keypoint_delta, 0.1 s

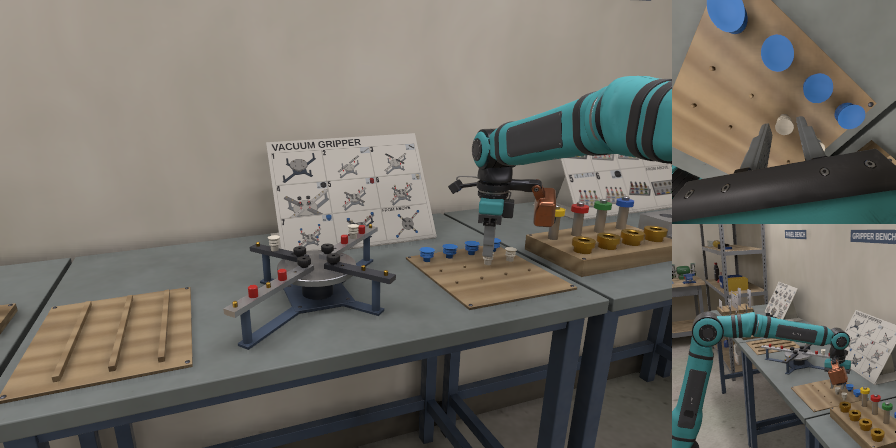R 335 373 964, 0 100 0, 37 0 93, 35. Camera 412, -1 30 95, 100 2 0

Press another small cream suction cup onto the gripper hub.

R500514500500501500500501500
